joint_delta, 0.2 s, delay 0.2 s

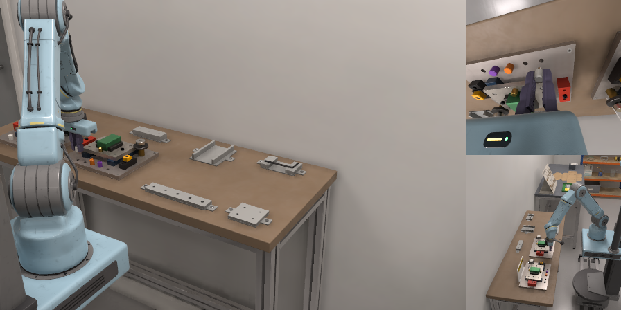R joints -37 35 2 109 -12 42 29, 440 301 57, -1 0 -100, 0 100 0, 12. Torso joints 529. Base. Camera -610 -850 743, 78 45 -43, 50 -87 0

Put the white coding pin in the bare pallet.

R496517500500506478509488
